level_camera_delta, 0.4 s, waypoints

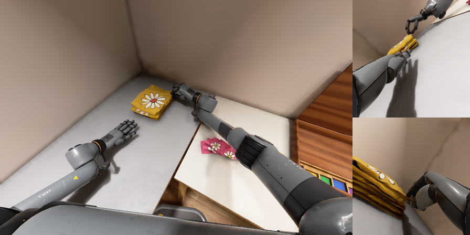R -14 526 603, -64 61 47, -49 -80 36, 0, tips 15 41 122, 24 55 125, 6 51 123, -13 49 121. L -259 609 331, 15 94 29, -42 33 -85, 28, tips 59 -103 74, 33 -143 96, 6 -153 101, -22 -145 97. Base. Camera 1371, 0 78 63, 100 0 0

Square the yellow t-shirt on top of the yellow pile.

R496496503500500500501t501495501i500503500m500507502r499508500 Lt499500500i500500500m500501500r500500500 B500500500
